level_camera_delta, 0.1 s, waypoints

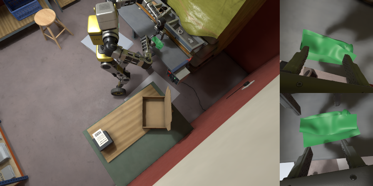R 127 1406 1024, 42 81 40, 69 1 -73, 60. L 193 1388 1088, 0 100 1, 68 0 -74, 70. Base. Camera 2233, 0 95 33, 100 0 0

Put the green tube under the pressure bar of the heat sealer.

R501501500500500500500 L500500500500500500500 B500500500
